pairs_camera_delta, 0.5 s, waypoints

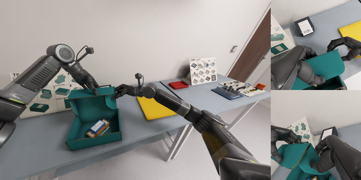R -134 29 540, -88 47 -7, -34 -52 79, 28, tips 15 21 124, 17 63 125, 6 64 124, -12 63 121, -28 63 110. L -203 12 487, 50 85 16, 23 5 -97, 64, tips 15 -4 124, 21 -81 125, 5 -84 124, -12 -87 121, -27 -84 109. Base. Head -20 29. Camera 504, 3 -84 -54

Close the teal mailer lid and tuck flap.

R: position x=+91 y=-20 z=+40 rotation rx=+2.7 ry=+0.8 rz=+0.1 grip=+27 thumb thumb_x=+0 thumb_y=-10 thumb_z=+0 index index_x=+2 index_y=+18 index_z=+0 middle middle_x=-1 middle_y=+17 middle_z=+1 ring ring_x=+0 ring_y=+18 ring_z=+0 little little_x=+1 little_y=+21 little_z=-1 | L: position x=-5 y=+27 z=-4 rotation rx=+4.9 ry=-1.0 rz=+1.2 grip=-32 thumb thumb_x=+0 thumb_y=-17 thumb_z=+0 index index_x=-1 index_y=+8 index_z=+0 middle middle_x=-1 middle_y=+9 middle_z=+0 ring ring_x=-1 ring_y=+5 ring_z=+0 little little_x=+0 little_y=+3 little_z=+0 | base forward=+0 left=+0 turn_left=+0.0
